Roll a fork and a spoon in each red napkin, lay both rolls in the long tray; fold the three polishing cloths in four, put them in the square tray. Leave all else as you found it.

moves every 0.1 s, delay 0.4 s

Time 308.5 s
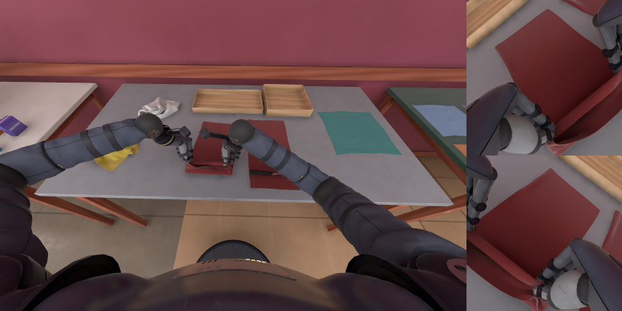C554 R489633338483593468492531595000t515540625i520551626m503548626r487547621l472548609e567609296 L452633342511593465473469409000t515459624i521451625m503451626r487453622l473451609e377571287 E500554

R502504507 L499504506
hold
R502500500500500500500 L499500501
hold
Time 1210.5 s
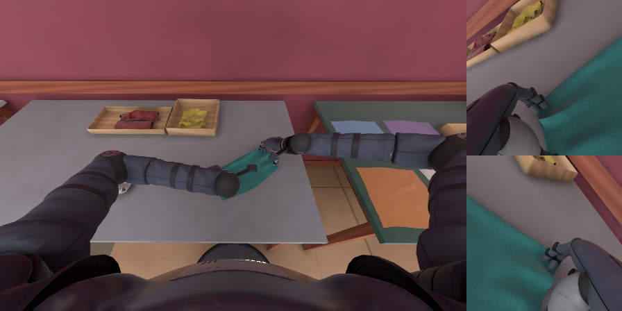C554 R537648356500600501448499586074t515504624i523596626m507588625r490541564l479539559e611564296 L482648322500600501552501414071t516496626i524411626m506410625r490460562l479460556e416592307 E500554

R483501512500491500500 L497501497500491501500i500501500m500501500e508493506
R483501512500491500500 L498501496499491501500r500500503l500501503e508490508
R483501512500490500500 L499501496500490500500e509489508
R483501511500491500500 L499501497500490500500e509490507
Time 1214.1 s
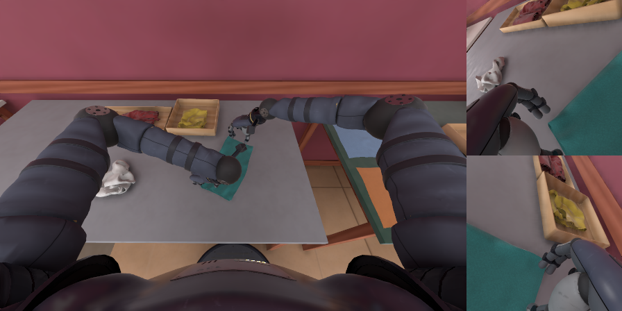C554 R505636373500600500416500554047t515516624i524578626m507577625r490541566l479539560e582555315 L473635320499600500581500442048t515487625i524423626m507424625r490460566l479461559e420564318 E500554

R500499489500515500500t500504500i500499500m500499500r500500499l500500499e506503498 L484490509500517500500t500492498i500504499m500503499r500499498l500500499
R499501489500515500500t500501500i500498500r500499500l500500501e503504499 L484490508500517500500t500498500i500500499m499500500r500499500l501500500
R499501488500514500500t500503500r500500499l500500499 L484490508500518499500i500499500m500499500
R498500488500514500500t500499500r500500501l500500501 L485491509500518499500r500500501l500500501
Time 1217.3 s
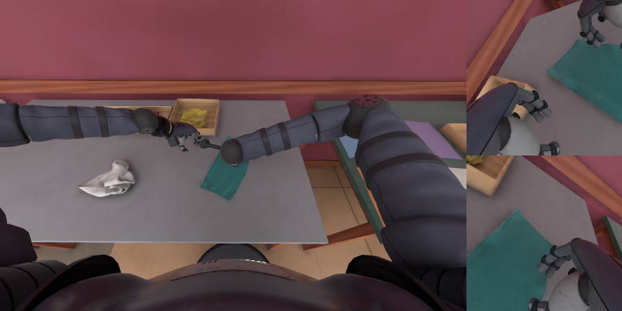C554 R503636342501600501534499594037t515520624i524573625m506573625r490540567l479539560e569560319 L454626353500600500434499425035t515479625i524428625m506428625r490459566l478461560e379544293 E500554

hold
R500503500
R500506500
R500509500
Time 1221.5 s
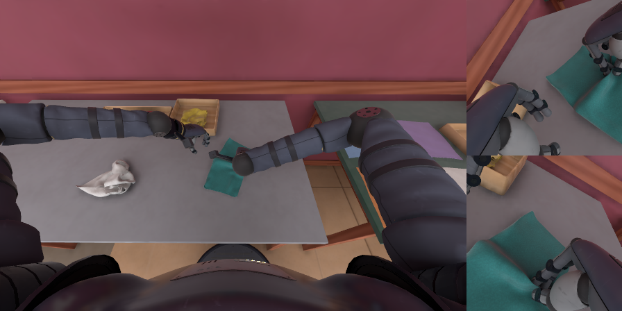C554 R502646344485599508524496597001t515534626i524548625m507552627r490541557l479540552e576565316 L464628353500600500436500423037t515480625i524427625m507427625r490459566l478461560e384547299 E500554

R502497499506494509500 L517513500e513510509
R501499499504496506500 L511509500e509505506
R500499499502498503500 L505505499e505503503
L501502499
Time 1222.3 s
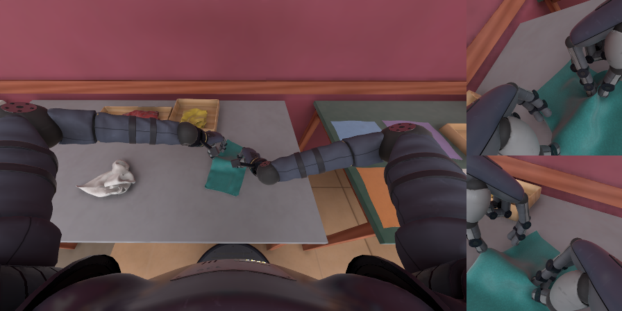C554 R503643344458589517507485599001t515534626i524548625m507552627r490543556l478541551e593570308 L480638353500600500437500423037t515480625i524427625m507427625r490459566l478461560e396556308 E500554

L500503494i500496500
L500504493
L500504493
L500503495
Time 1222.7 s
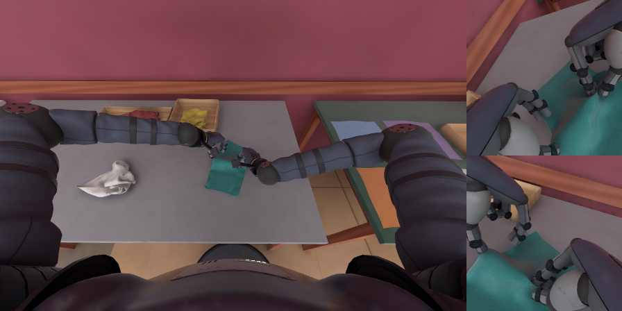C554 R503643344458589517507485599001t515534626i524548625m507552627r490543556l478541551e593570308 L480638353500600500437500423039t515480625i524426625m507426625r490459566l478461560e396556308 E500554

L500502497
hold
R500500500
hold
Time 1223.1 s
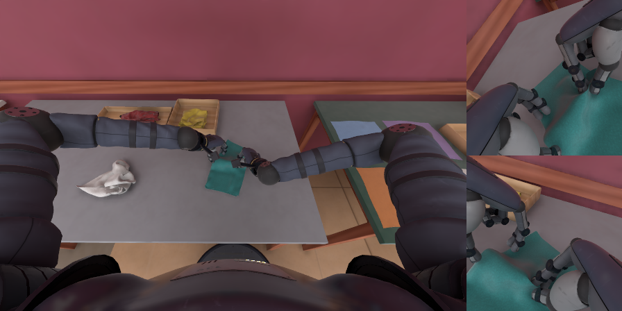C554 R503643344458589517507485599001t515534626i524548625m507552627r490543556l478541551e593570308 L480640350500600500437500423045t515483625i524423625m507423625r490459566l478461560e396558308 E500554

L500503500
R500500500 L500508500
L500511500
L500511500
L500507500
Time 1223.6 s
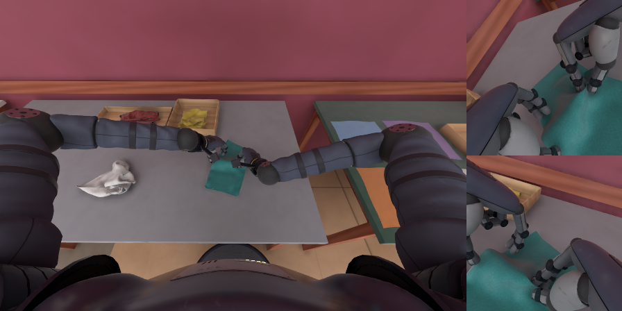C554 R503643344458589517507485599001t515534626i524548625m507552627r490543556l478541551e593570308 L480641350500600500437500423045t515483625i524423625m507423625r490459566l478461560e395558307 E500554

hold
hold
Lt500497500i500502500m500501500
Lt500493500i500505500m500505500
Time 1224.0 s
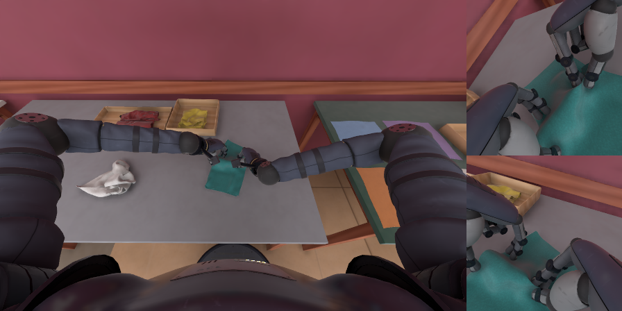C554 R503643344458589517507485599001t515534626i524548625m507552627r490543556l478541551e593570308 L480645350500600500437500423045t515483625i524423625m507423625r490459566l478461560e396561307 E500554

hold
L501500500t500495500i500505500m500505500
L501500501t500495500i500505500m500505500
Li500505500m500505500
Lt500495500i500505500m500505500
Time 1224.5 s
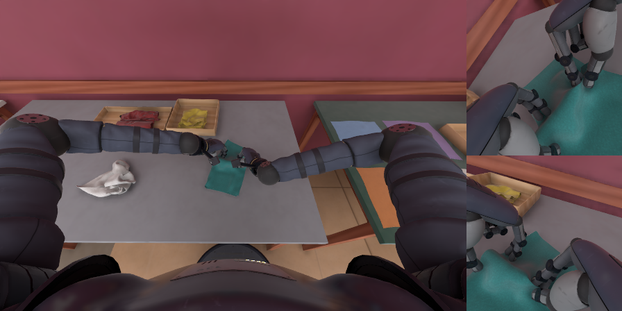C554 R503643344458589517507485599001t515534626i524548625m507552627r490543556l478541551e593570308 L480645350500600500437500423038t515479625i524426625m507426625r490459566l478461560e396562307 E500554

Lt500495500i500505500m500505500
Lt500495500i500505500m500505500
Lt500495500i500505500m500505500
Lt500495500i500505500m500505500
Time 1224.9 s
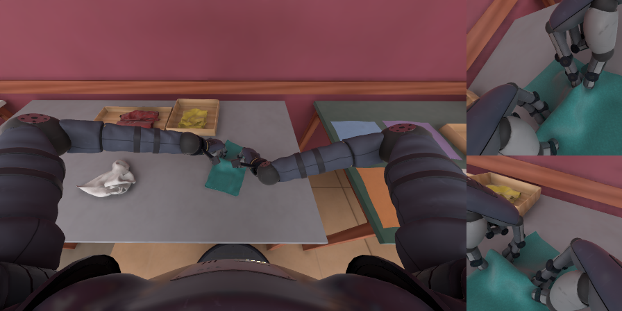C554 R503643344458589517507485599001t515534626i524548625m507552627r490543556l478541551e593570308 L481645350500600500437500423026t515474625i524432625m507432625r490459566l478461560e396562308 E500554

Lt500495500i500505500m500505500
Lt500495500i500505500m500505500
L500500500t500495500i500506500m500505500
Lt500494500i500506500m500505500
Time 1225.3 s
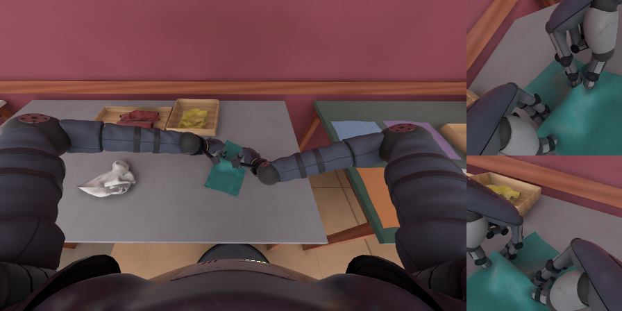C554 R503643344458589517507485599001t515534626i524548625m507552627r490543556l478541551e593570308 L481645350500600500437500423014t515468625i524439625m507438625r490459566l478461560e396562308 E500554

Lt500494500i500506500m500505500
Lt500491499i500507499m500506500
Lt500495498i499508498m500507499
Lt500493497i499505498m499504498
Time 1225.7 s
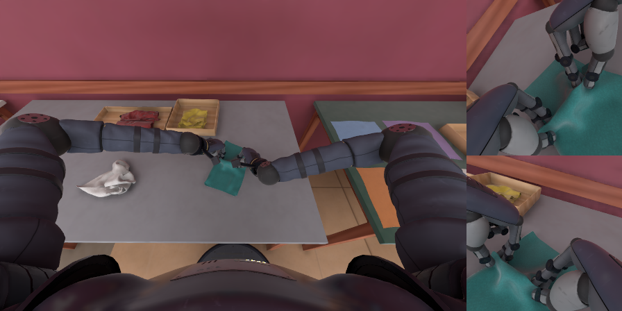C554 R503643344458589517507485599001t515534626i524548625m507552627r490543556l478541551e593570308 L481645350500600500437500423003t515463625i524444626m507444626r490459566l478461560e396562308 E500554

Lt500487496i498507498m499505497r500500499l500500499
Lt500481495i497507498m499506497r500500497l500500497
Lt501478494i497508497m499507496l501500497
Li497508497r500500497
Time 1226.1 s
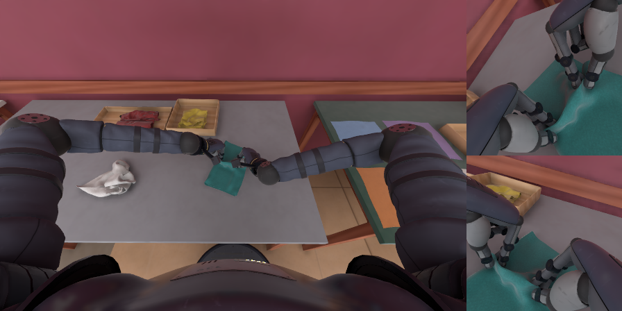C554 R503643344458589517507485599001t515534626i524548625m507552627r490543556l478541551e593570308 L481645350500600500437500423002t516465626i525449626m507448627r490459566l478461560e396562308 E500554

R500496500500499500500 L499497500499499497500m499508496r500500497l501499498
R500492500500498499500 L499492501498499494500l501500498
R500488500499498498500e501486503 L498488501497499491500r500500497l500500498
R500485499499498497500e501482504 L496486501496499489500l500500498
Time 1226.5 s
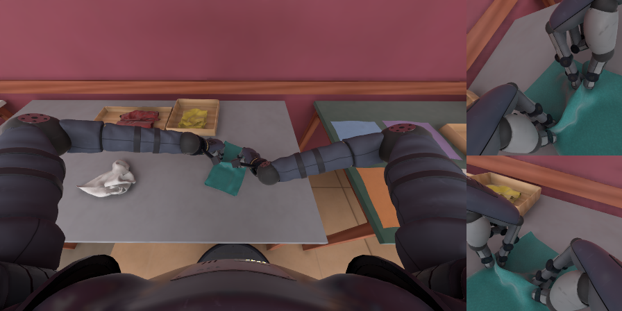C554 R503643344458589517507485599001t515534626i524548625m507552627r490543556l478541551e593570308 L481645350500600500437500423000t515464626i524449626m506447626r490459563l479461557e396562308 E500554

R500484499499498497500e501483503 L497484501496499489500r499500497l500500498
R500485499499498497500e499483503 L497484501497499490500l500499498
R501485500499499497500i497493497 L498485500498499491500r500499498l500499498
R500485500500499496500 L499485500499500493500
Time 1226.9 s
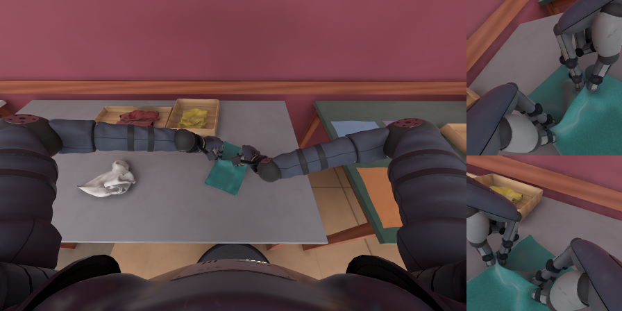C554 R503639344460590515504485599001t515534626i524548625m507552627r490543556l478541551e594566308 L480641351511599497438504421000t515464626i524449626m506447626r491460560l479460555e393561306 E500554

R500484500501500496500 L499485500499500494500r500499499l500499499e494488496
R500485500501500496500 L499485500499500494500r499499499
R500488500 L499488500500500495500
R500492500500500498500 L499492500500500497500r500499499
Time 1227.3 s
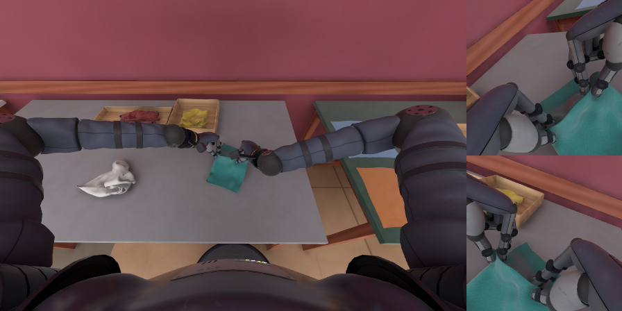C554 R503633343464592513502486599001t515534626i524548625m507552627r490543556l478541551e593559310 L480634351525597493440510420000t515464626i524449626m506447626r490459557l479459552e388557302 E500554

R500496500 Lr500499499
L500499500
hold
hold
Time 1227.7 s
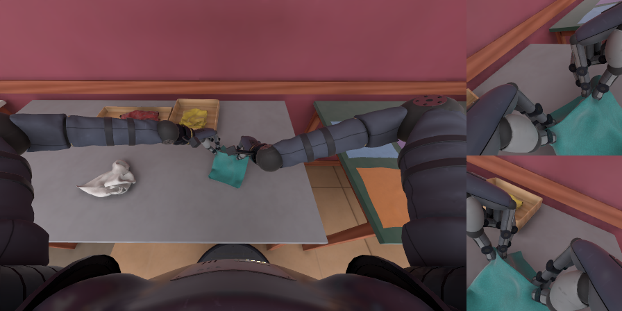C554 R503627343468594514501485599001t515534626i524548625m507552627r490543556l478541551e592554311 L480629351533594492441514420000t515464626i524449626m506447626r490458556l478458551e386554301 E500554

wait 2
R500494500 L499495499501500500500
R500489500501499500500 L499490499
R501485499502499500500e501488499 L500485499502499499500
R501482499503499499500e502486499 L500482499502499499500
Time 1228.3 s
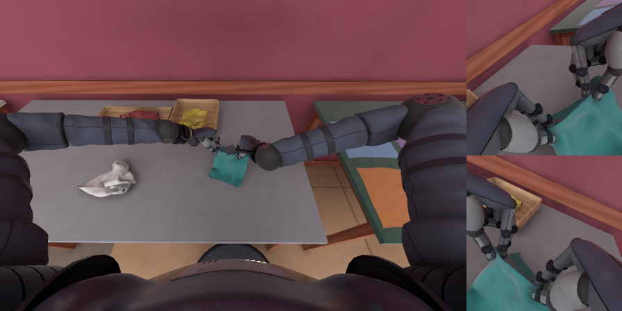C554 R503626343469594514501485599001t515534626i524548625m507552627r490543556l478541551e592553311 L480628351533594492441514420000t515464626i524449626m506447626r490457556l478458551e386553300 E500554

R500481500503498499500e502489498 L499482499502499499500
R500481500502498499500e504488497 L500482500503499499500
R501482501502498499500e504487497 L500482499503498499500
R501481502503497499500e505488496 L500482499503497499500
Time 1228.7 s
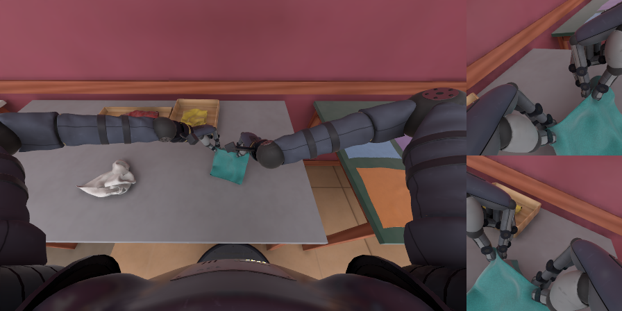C554 R503622343469594516500483599001t515534626i524548625m507552627r490543556l478541551e592551311 L480623350534594495442516420000t515464626i524449626m506447626r490457556l478458551e384552299 E500554

R501483505505494499500e507489495 L501483500504495499500
R503485509506491499500e512491492 L501485501506492499500
R504486512507490499500e513492491 L501486502507490499500
R504487511507490499500e512493491 L501487502507489499500
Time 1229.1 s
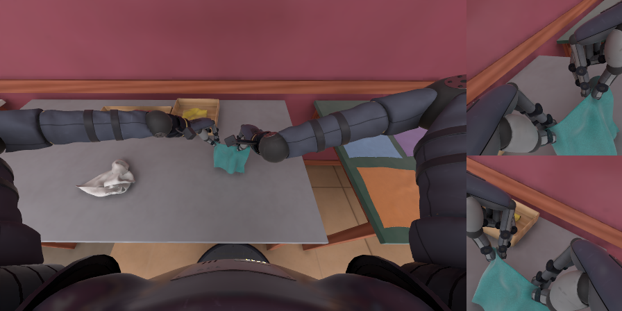C554 R503612344470594519496479598001t515534626i524548625m507552627r490543556l478541551e593545310 L480614350535594499445520419000t515464626i524449626m506447626r490457556l478458551e382550296 E500554

R503490509505492499500 L501489502506491499500
R502493506504494500500 L501493501504494499500
hold
hold
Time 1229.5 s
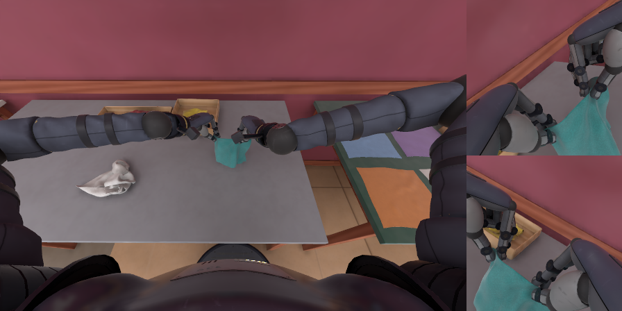C554 R504606348469592524483470594001t515534626i524548625m507552627r490543556l478541551e598540307 L480608351536593512456528415000t515464626i524449626m506447626r490457556l478458551e379554294 E500554

hold
hold
hold
hold
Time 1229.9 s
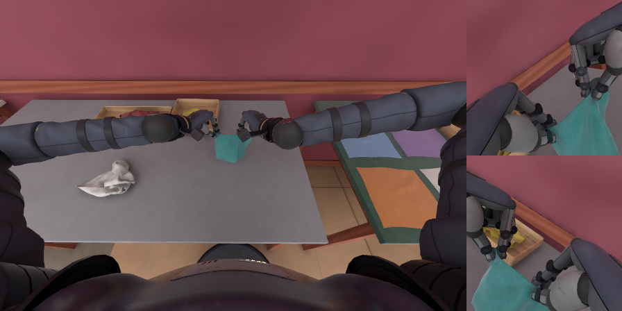C554 R504603350468591526476466591001t515534626i524548625m507552627r490543556l478541551e601539305 L481605352535591520463533413000t515464626i524449626m506447626r490457556l478458551e379558294 E500554

hold
hold
hold
hold
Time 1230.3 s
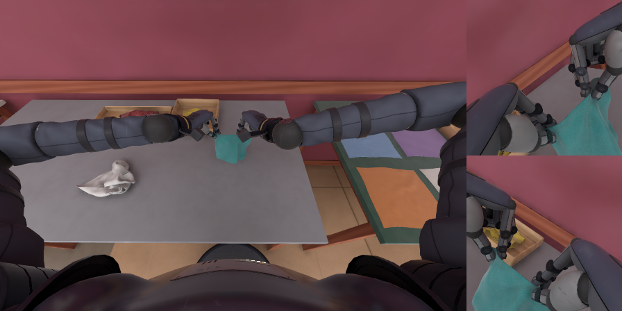C554 R505603350468591526477466591001t515534626i524548625m507552627r490543556l478541551e601539305 L481605352535591520462533413000t515464626i524449626m506447626r490457556l478458551e379558294 E500554

hold
hold
hold
hold
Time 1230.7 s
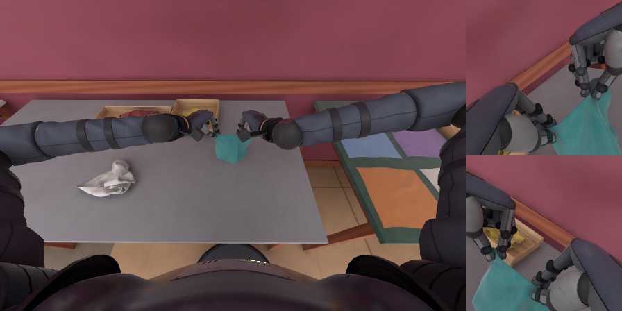C554 R505603350468591526477466591001t515534626i524548625m507552627r490543556l478541551e601539305 L481605352535591520462533413000t515464626i524449626m506447626r490457556l478458551e379558294 E500554

hold
hold
hold
hold
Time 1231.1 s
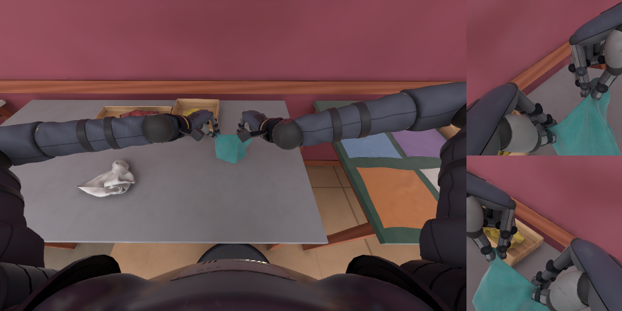C554 R505603350468591526477466591001t515534626i524548625m507552627r490543556l478541551e601539305 L481605352535591520462533413000t515464626i524449626m506447626r490457556l478458551e379558294 E500554

R502498502501499496500 L502498501501499500500
R504496504501498492500 L504496502502498500500
R505494506502497488500 L506495502502497500500
R506494506502496486500e488475501 L507494502502497500500
R505495505502497489500e491478500 L506495502502498500500
